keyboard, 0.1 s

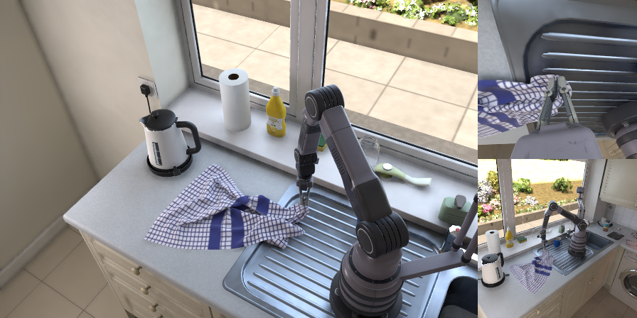R 137 1219 975, 0 99 -12, 97 -3 -22, 2. Camera 1272, -5 71 70, 100 7 0

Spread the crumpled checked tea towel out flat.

> d3 r18 w3 i1 e4 x2
